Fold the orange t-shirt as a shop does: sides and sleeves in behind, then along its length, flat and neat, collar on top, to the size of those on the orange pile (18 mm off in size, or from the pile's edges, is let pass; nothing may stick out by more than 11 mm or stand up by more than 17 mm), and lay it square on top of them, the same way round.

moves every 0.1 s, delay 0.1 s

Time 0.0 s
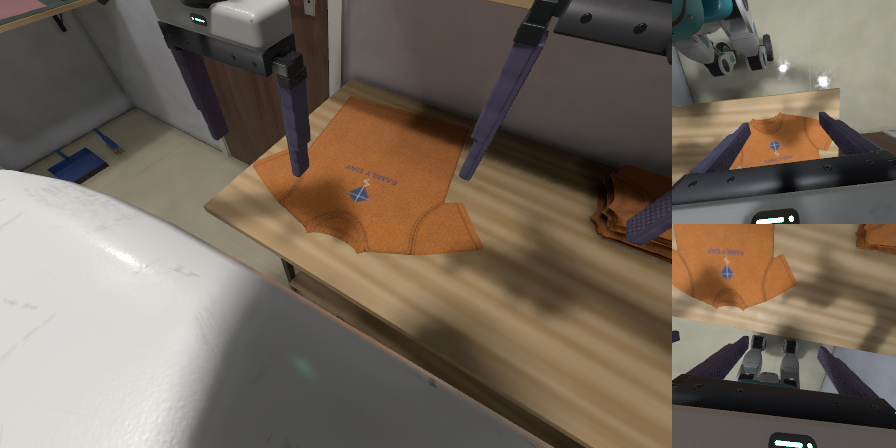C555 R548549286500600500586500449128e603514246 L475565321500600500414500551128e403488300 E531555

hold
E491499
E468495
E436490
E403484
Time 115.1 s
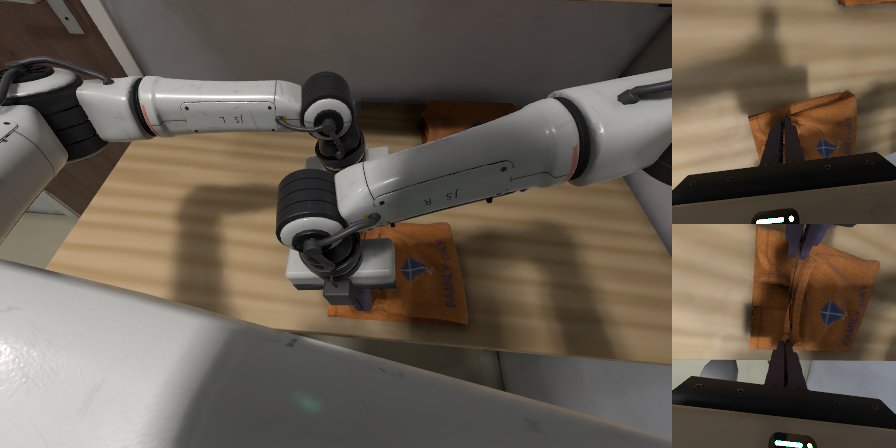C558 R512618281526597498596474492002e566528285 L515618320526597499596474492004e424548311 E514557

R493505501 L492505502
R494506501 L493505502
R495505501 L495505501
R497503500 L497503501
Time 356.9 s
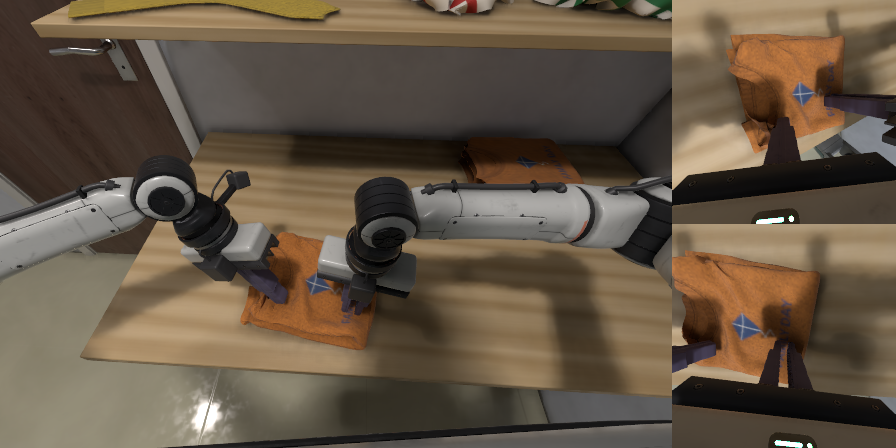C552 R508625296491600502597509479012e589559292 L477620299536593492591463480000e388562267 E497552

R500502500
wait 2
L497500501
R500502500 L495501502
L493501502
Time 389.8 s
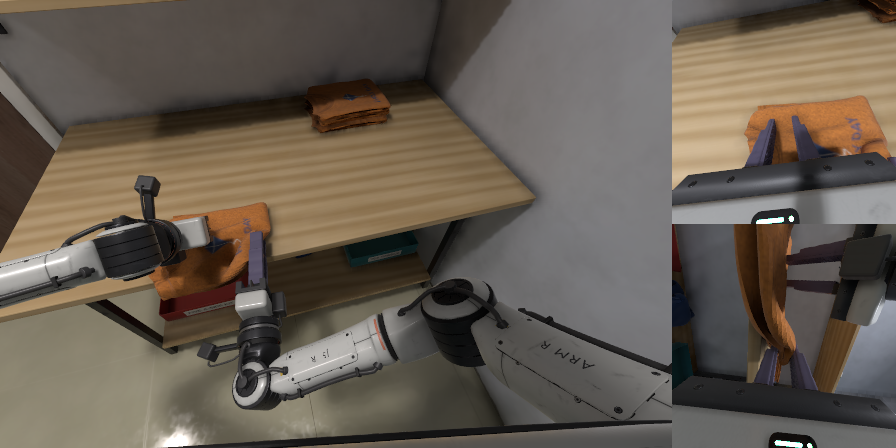C552 R461618330482500598500400500020e541587277 L424623341482571569597500525030e376558253 E497552

R500502499500500500490
R500502499
hold
hold
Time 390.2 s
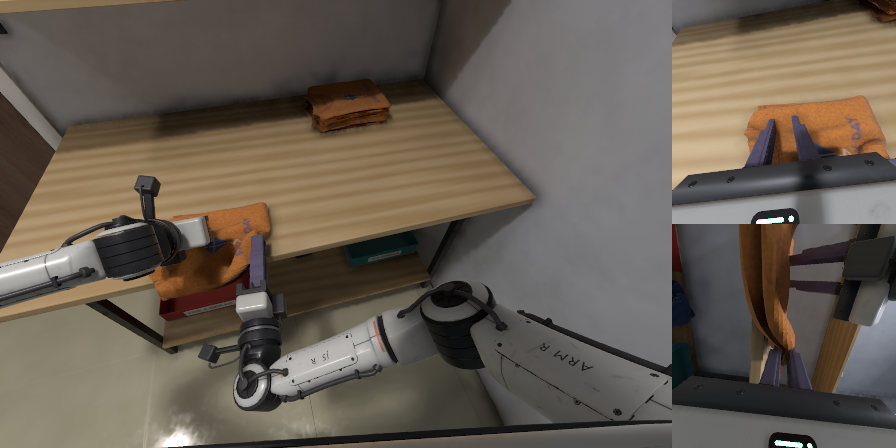C552 R461619330482500598500400500011e540588276 L424623341482571569597500525030e376558253 E497552

R500500501500500500495
R500500501500500500495
hold
R500500500
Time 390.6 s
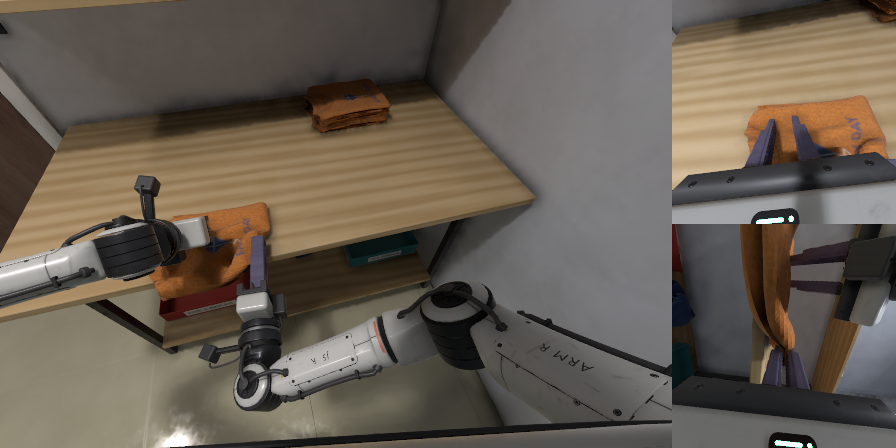C552 R461619330482500598500400500007e540588276 L424623341482571569597500525030e376558253 E497552

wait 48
R500500499500500496500
R501499498501500493500
R503498497501500491500
R503499497501499490500
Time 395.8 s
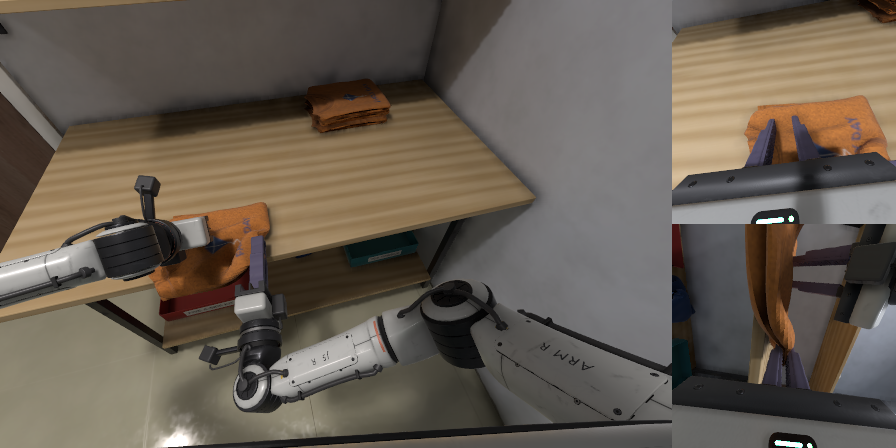C552 R462619329482500598495400499007e541587276 L424623341482571569597500525030e376558253 E497552

R503499496501499489500
R503498496501500488500
R502497496501500487500
R502497497501499486500
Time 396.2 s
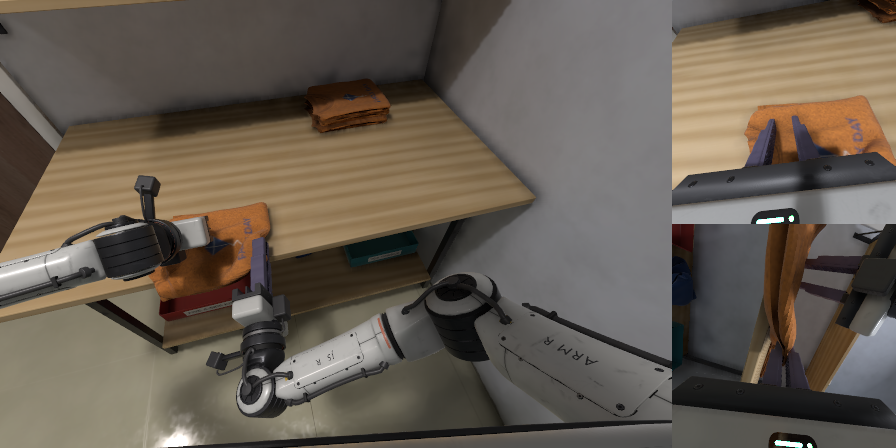C552 R463618327481502598479402498007e542586278 L424623341482571569597500525030e376558253 E497552

R502497497501499485500
R502498497501499485500
R501497498502499484500e504499502
R501497499501499483500
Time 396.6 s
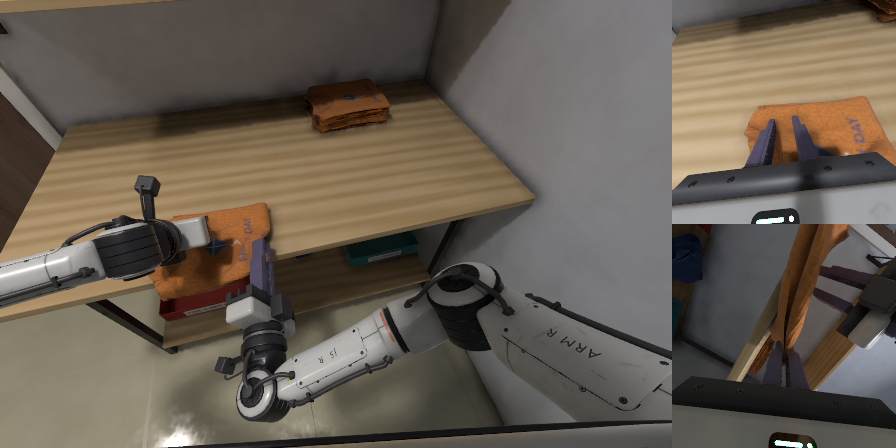C552 R464617326481505598458409496007e543584281 L424623341482571569597500525030e376558253 E497552

R500498499501499483500
R499497499501498483500
R500497500501498483500
R501497500501498483500
